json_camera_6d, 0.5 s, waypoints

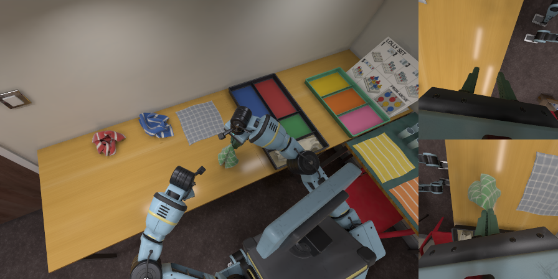R 117 11 1036, -4 46 88, -70 -65 31, 2. L -106 215 935, -7 39 92, 40 85 -33, 40. Base. Camera 1943, 4 -46 -89
{"right": {"position": [0.117, 0.011, 1.036], "rotation": [-0.714, 0.605, -0.351, -0.699, -0.646, 0.307], "gripper": 0.002}, "left": {"position": [-0.106, 0.215, 0.935], "rotation": [0.913, -0.345, 0.216, 0.401, 0.854, -0.332], "gripper": 0.040}, "base": [0.000, 0.000, 0.000]}

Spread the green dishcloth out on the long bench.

{"right": {"position": [0.115, 0.009, 1.028], "rotation": [-0.651, 0.659, -0.376, -0.758, -0.591, 0.275], "gripper": 0.000}, "left": {"position": [-0.111, 0.216, 0.934], "rotation": [0.913, -0.341, 0.224, 0.400, 0.855, -0.331], "gripper": 0.040}, "base": [0.000, 0.000, 0.000]}
